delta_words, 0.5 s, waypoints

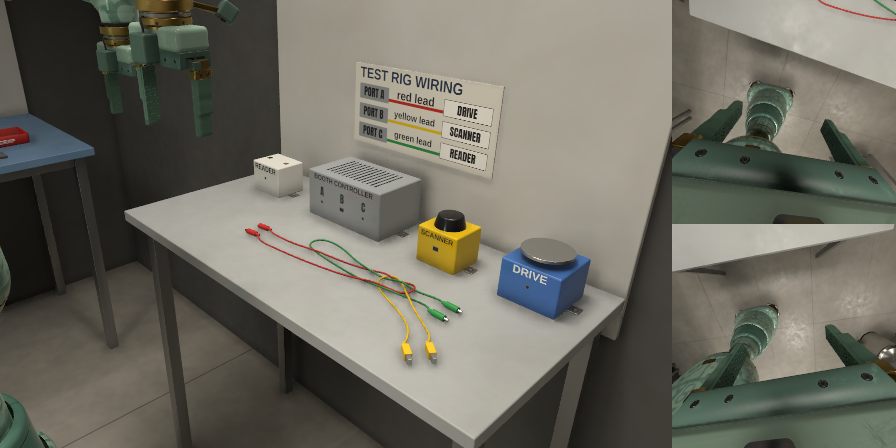R -213 192 753, 0 100 0, 75 0 -67, 110. L -369 251 1027, 0 100 0, 74 0 -67, 110. Base. Camera 584, 0 42 91, 100 -1 0

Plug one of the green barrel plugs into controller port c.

R right 1 down 1 tipaway 0 L right 1 down 1 B523472489
